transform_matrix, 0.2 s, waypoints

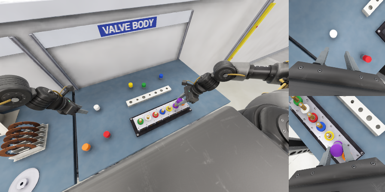R 342 -403 113, 21 38 -90, 87 -50 0, 35. L 528 182 144, 17 -30 -94, -87 -50 0, 51. Base. Camera 115 -34 653, 54 -25 -80, -43 -90 0
right matrix: 0.450 0.867 0.214 0.342 0.780 -0.498 0.378 -0.403 0.435 -0.003 -0.901 0.113; gripper: 0.035
left matrix: 0.469 -0.867 0.171 0.528 -0.815 -0.499 -0.296 0.182 0.342 -0.001 -0.940 0.144; gripper: 0.051
base: 0.000 0.000 0.000

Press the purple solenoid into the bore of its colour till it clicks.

right matrix: 0.459 0.867 0.193 0.346 0.800 -0.498 0.335 -0.397 0.387 0.001 -0.922 0.110; gripper: 0.000
left matrix: 0.469 -0.867 0.170 0.530 -0.814 -0.499 -0.297 0.184 0.342 0.001 -0.940 0.143
